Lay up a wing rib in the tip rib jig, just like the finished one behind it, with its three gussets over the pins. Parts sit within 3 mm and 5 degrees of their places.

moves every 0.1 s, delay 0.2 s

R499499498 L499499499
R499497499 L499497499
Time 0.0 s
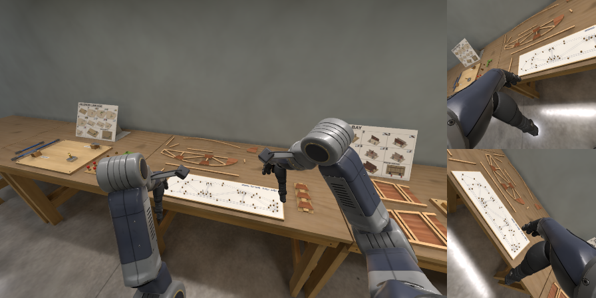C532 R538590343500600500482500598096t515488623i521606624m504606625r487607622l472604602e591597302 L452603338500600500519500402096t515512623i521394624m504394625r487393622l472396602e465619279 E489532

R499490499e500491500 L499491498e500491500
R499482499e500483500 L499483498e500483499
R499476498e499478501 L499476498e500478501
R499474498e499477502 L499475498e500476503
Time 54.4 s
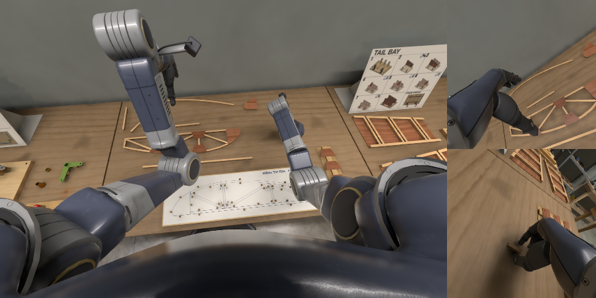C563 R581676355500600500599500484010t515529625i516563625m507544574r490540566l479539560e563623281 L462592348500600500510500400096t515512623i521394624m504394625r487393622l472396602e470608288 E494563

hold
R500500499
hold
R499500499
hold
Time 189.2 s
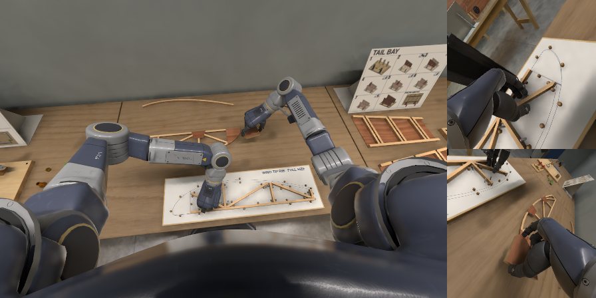C563 R532659351497600499405496468046t515505624i515587625m506545563r490543556l478542551e578613291 L484669278502600500536499593018t515469624i524437625m506437625r490460566l479461559e425594301 E494563

L493467510500508500500
L488480515500513500500
L485492519500516501500
L485496521500517501500
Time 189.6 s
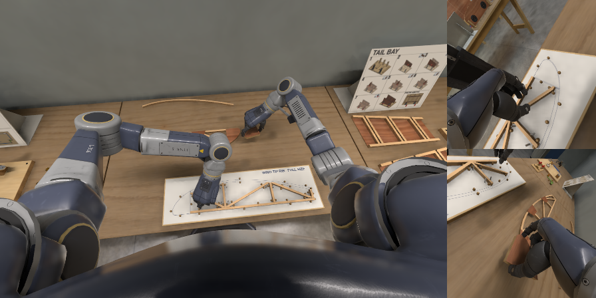C563 R532659351496600499405496468046t515505624i515587625m506545563r490543556l478542551e578613291 L481657283502600501548498588018t515469624i524437625m506437625r490460566l479461559e424586305 E494563

L486497521500517500500
L487499520500517500500
L487500519500516501500
L486499519501516501500e500492503
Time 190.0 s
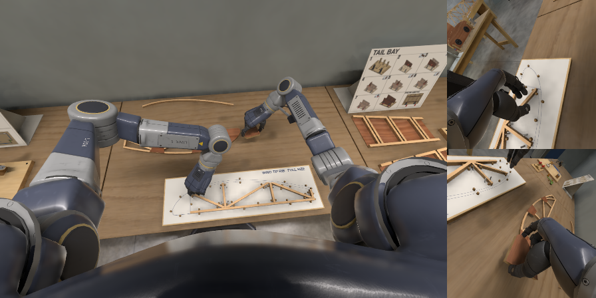C563 R532659351497600499405496468046t515505624i515587625m506545563r490543556l478542551e578613291 L475656292502600500569499573018t515469624i524437625m506437625r490460566l479461559e424581307 E494563

L486498518501517500500
L486497518500517500500
L486497519500517501500
L486498519501516501500
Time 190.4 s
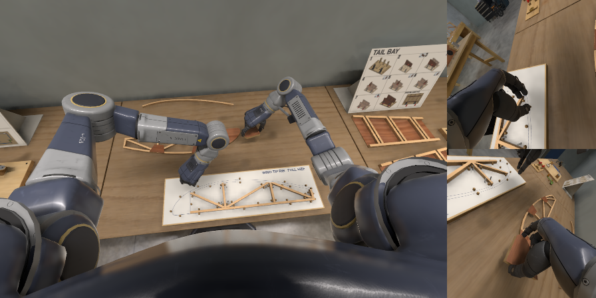C563 R532659350497600499405496468046t515505624i515587625m506545563r490543556l478542551e578613291 L469655301502600500585499553018t515469624i524437625m506437625r490460566l479461559e424576308 E494563

L487498519501516500500
L487498520500517500500
L488498520500517500500
L487497520501516500500
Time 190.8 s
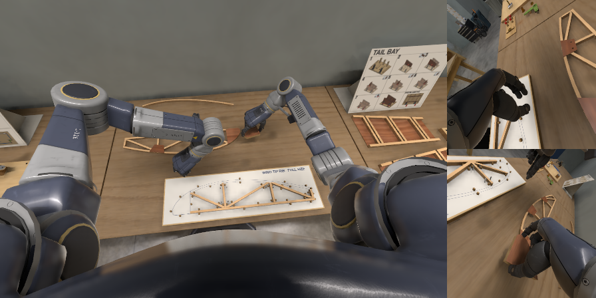C563 R532659350497600499405496468046t515505624i515587625m506545563r490543556l478542551e579613291 L463655310501600500596499529018t515469624i524437625m506437625r490460566l479461559e423570309 E494563

L487497519501516500500
L487498518501517500500
L487499518501517500500
L486499519500517501500
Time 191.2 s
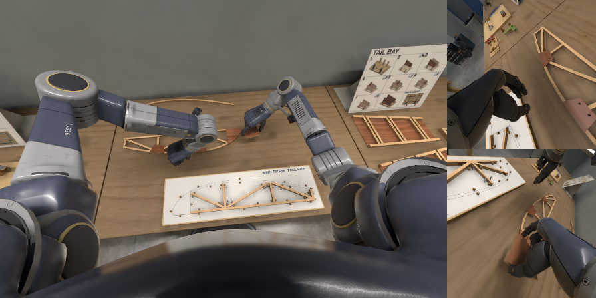C563 R532659350497600499405496468046t515505624i515587625m506545563r490543556l478542551e579613291 L458654319501600500600499504018t515470624i524437625m506437625r490460566l479461559e420564309 E494563

Rt499509500i501491500 L486499520500516501500
L488500520501516500500
R497499496 L489500520501517500500
R491499491 L489499521500517500500
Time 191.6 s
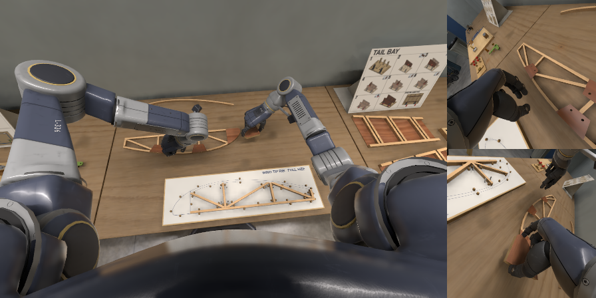C563 R532659350497600499405496468045t514506624i515587625m506545563r490543556l478542551e579613291 L452654328500600500598500479018t515470624i524437625m506437625r490460566l479461559e417559309 E494563

R483500482500501500500 L487499522500516500500e488493495
R476501471501502500500 L486501521501516500500
R471500464501503500500 L486501520501517500500
R469499463501503500500 L488501519500517499500e487495493
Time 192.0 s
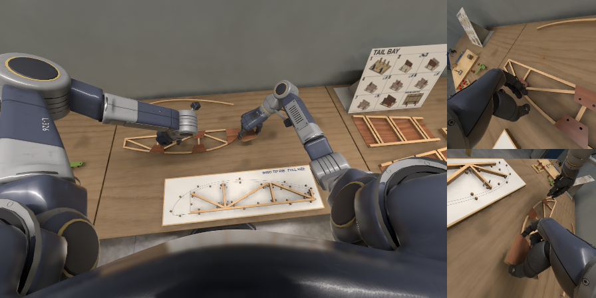C563 R525659343496600499405496469045t514506624i515587625m506545563r490543556l478542551e577617284 L447654338500600499589500454018t515470624i524437625m506437625r490460566l479461559e413555306 E494563

R468499464500502500500 L488501518500516499500e483502490
R468500464500502500500e487513476 L489501518501516500500e483503490
R467500463500502500500 L489501519501517500500
R465499462501503500500 L489501520501517500500
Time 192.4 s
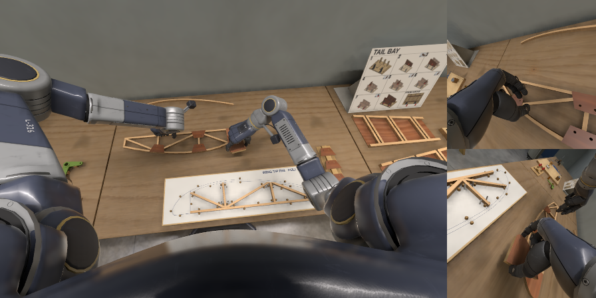C563 R511659328497600500404497473045t514506624i515587625m506545563r490543556l478542551e572625272 L442654347501600499574499433018t515470624i524437625m506437625r490460566l479461559e406554303 E494563

R465500461501503500500t501509500 L488501519500516500500e489499492
R468499462500502501500e482509473 L487499520500516500500e485504489
R468500463500502501500 L487500520501516500500
R466500464501503500500 L489501520501517499500e489505491
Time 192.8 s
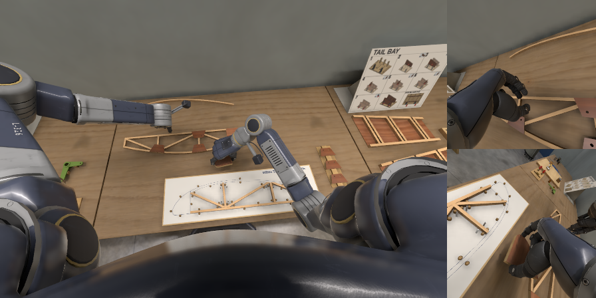C563 R496659311496600501403497477046t514506624i515587625m506545563r490543556l478542551e563630260 L436655356500600499555499416018t515470624i524437625m506437625r490460566l479461559e401554299 E494563

R465501464e484503477 L490501520500517499500e488509490
R466501464501502500500 L489499521500516500500e489509491
R467500463501503500500e488497477 L488500521501516500500e492509493
R469498462501503501500 L489501520501516500500e494510494
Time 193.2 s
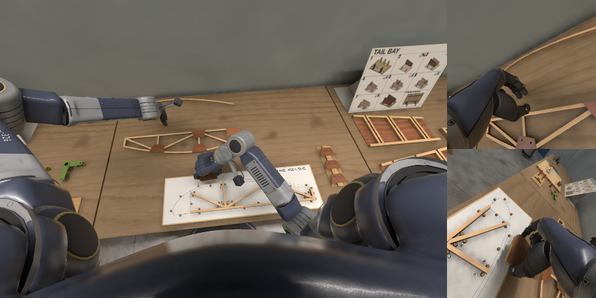C563 R481660296497600503402498480046t514505624i515587625m506545563r490543556l478542551e556631249 L431656366501600499532499405018t515470624i524437625m506437625r490460566l479461559e396556295 E494563

R470497463501502501500e495497487 L490499517501514500500e497508497
R470499463500502500500t502509500i500491500 L494500511500510500500e499507498
R472502466501503500500e510501521 L497499507500506500500
R473508468
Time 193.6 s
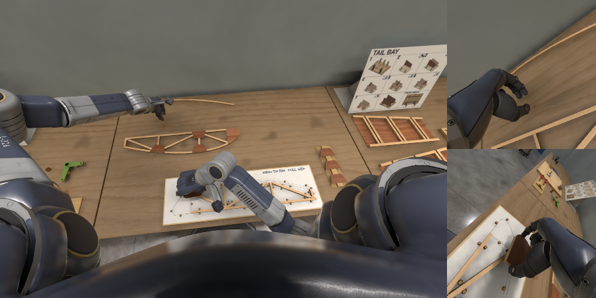C563 R467661280497600503401498484046t515505624i515587625m506545563r490543556l478542551e554631243 L427658374501600499512499401018t515470624i524437625m506437625r490460566l479461559e395561294 E494563

R480512476500502501500
R491514490 L501497500501500501500
R498513497e497500483
hold
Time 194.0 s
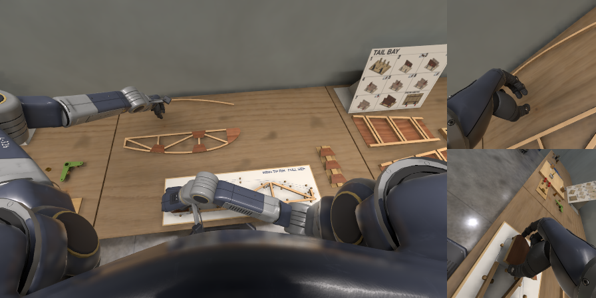C563 R458664270497600504401498487046t516505624i515587625m506545563r490543556l478542551e557631254 L426656375500600499510499400018t515470624i524437625m506437625r490460566l479461559e394560293 E494563

hold
R502500500 L501500499
hold
hold
